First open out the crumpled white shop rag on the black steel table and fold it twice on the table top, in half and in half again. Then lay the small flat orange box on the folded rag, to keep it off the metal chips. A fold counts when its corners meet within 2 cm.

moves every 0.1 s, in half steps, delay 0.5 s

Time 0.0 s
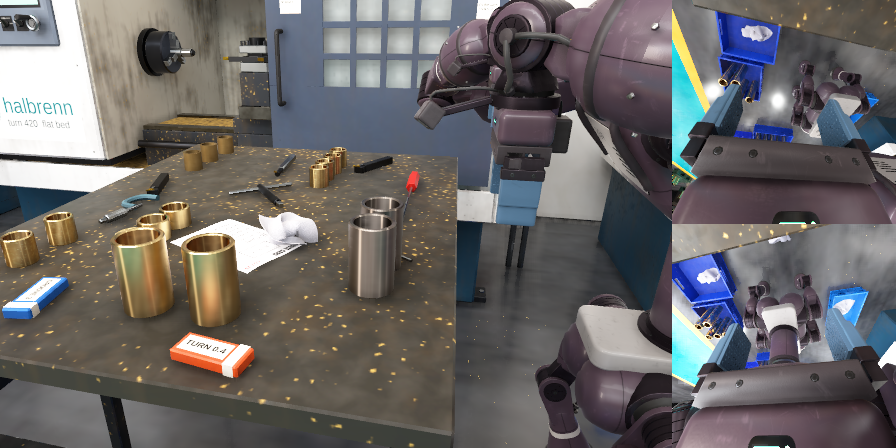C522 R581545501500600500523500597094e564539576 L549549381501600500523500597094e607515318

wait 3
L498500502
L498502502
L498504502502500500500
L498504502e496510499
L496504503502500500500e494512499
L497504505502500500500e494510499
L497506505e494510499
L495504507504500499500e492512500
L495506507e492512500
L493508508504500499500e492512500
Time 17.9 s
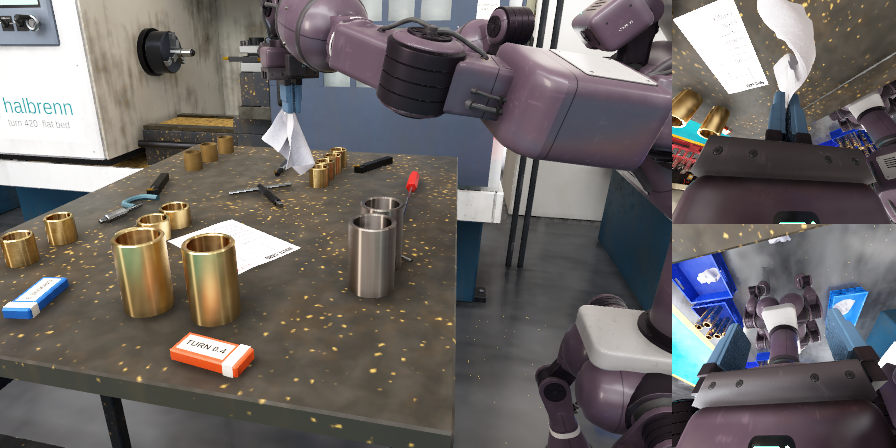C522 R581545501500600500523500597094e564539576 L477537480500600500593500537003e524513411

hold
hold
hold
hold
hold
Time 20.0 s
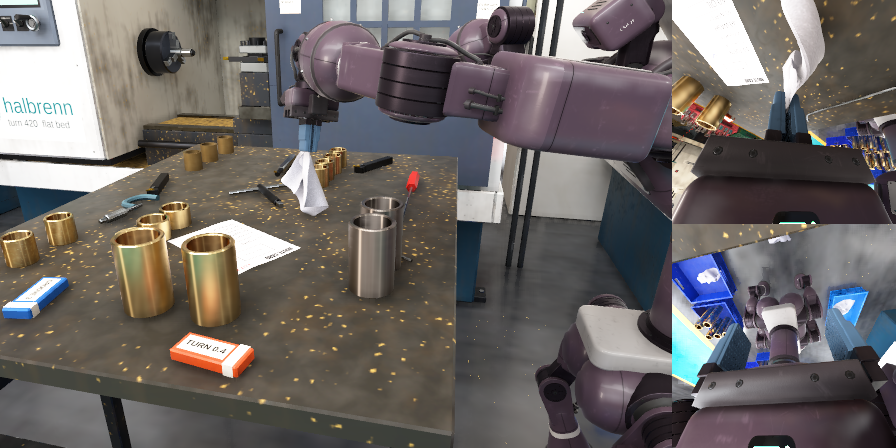C522 R581546501500600500523500597094e564539576 L486559484489595472592521534003e524516417

L546546545489500504500
L542544544489500504500
L542544542491500504500e516512558
L541542540493500504500e521502559
L539538539493500504500e520508555
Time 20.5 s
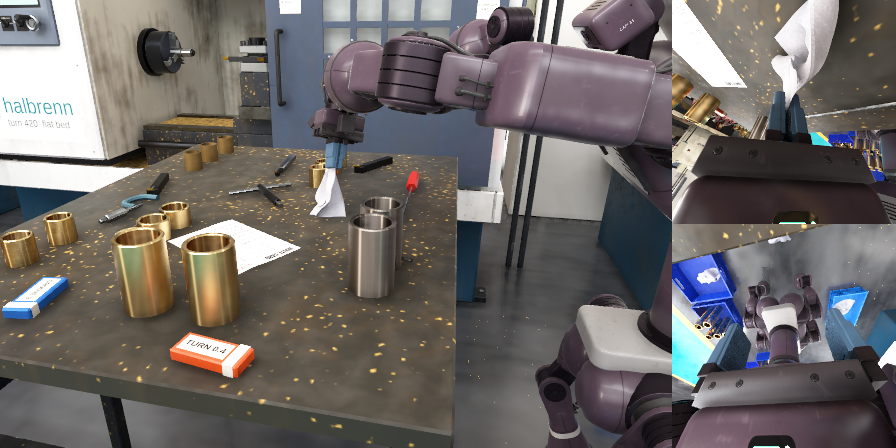C522 R581545501500600500523500597094e564539576 L500572497484590459590530531003e526516432

L536538535493502504500e517520550
L531536530494502501500e515524542
L518518519
L508504507
hold
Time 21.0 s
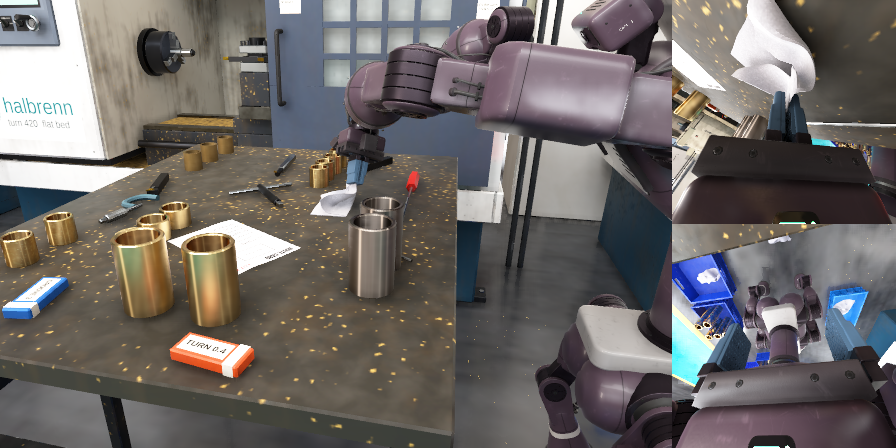C522 R581545501500600500523500597094e564539576 L511583508481586452589535529003e530520448

hold
hold
hold
hold
L500500500
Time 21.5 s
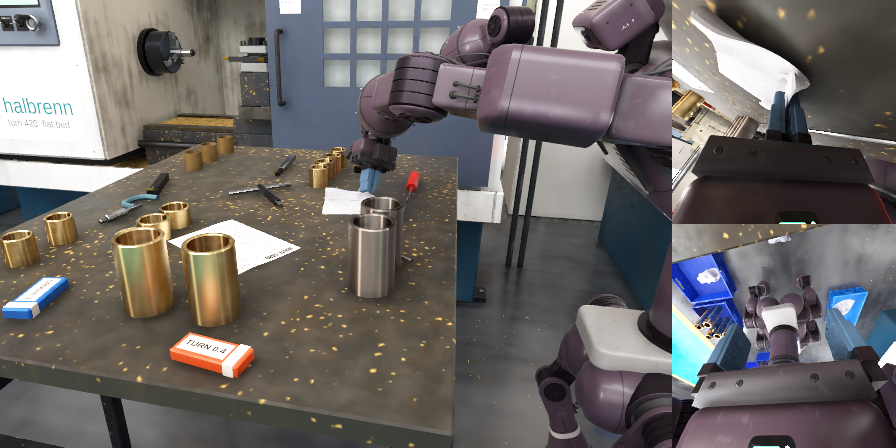C522 R581545501500600500523500597094e564539576 L515588512481584450589537527003e532523453

hold
hold
hold
hold
L502498502498500500527
